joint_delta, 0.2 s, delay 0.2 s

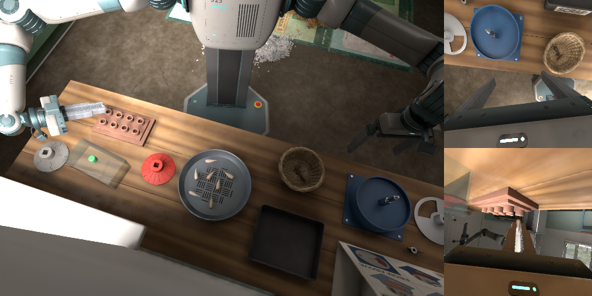R joints 63 79 -83 84 -30 105 -118, 371 -449 74, -47 82 -32, -87 -50 0, 11. L joints 72 65 -49 110 91 -115 43, 521 432 159, 0 0 -100, 0 -100 0, 128. Torso joints 605. Base. Camera 847 -25 851, -40 1 -91, -4 100 2

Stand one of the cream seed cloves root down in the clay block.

R493495498496497495492497 B500500500
